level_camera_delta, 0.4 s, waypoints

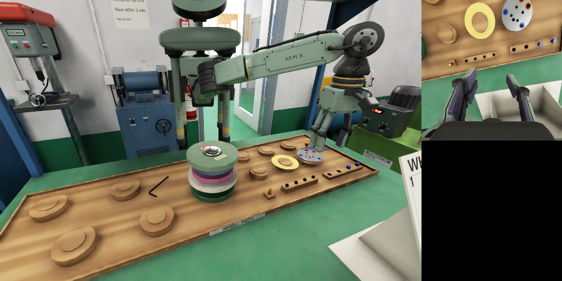R 321 245 463, 0 100 -1, 99 0 15, 60. Base. Camera 418, -1 45 89, 100 1 0

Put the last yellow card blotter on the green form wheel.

R492513516500520499540 B500500500
